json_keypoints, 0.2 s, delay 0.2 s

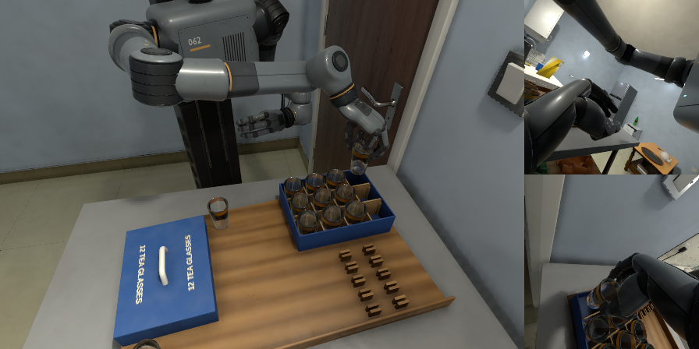R 553 162 171, 0 0 -100, 91 42 0, 42, tips 16 18 124, 26 77 125, 6 76 124, -14 43 56. L 245 -10 148, -42 -89 -15, -76 44 -47, 15, tips 17 -31 123, 25 -63 124, 6 -63 124, -14 -63 121. Camera 916 -343 627, -64 37 -68, 54 84 -5
{"right": {"points": [552.8, 161.8, 291.1, 524.9, 149.4, 171.0, 581.0, 175.1, 171.2], "thumb": [16.5, 18.0, 123.6], "index": [26.3, 77.0, 124.8], "middle": [5.6, 75.5, 124.4], "ring": [-13.6, 43.1, 56.0]}, "left": {"points": [295.6, 97.0, 166.5, 231.2, -2.3, 140.2, 258.1, -17.9, 156.7], "thumb": [16.6, -31.2, 123.4], "index": [24.9, -62.7, 124.4], "middle": [5.6, -63.1, 124.3], "ring": [-14.0, -63.4, 121.2]}}

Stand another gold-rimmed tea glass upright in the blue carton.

{"right": {"points": [550.0, 159.1, 234.2, 530.2, 150.4, 113.8, 572.8, 169.9, 114.5], "thumb": [19.5, 33.0, 120.6], "index": [25.4, 67.3, 123.4], "middle": [5.6, 69.0, 123.0], "ring": [-13.4, 43.2, 56.0]}, "left": {"points": [295.6, 96.7, 166.6, 231.0, -2.5, 140.2, 258.3, -18.3, 156.9], "thumb": [16.5, -30.6, 123.4], "index": [24.8, -62.9, 124.4], "middle": [5.6, -63.2, 124.3], "ring": [-14.6, -63.3, 121.2]}}
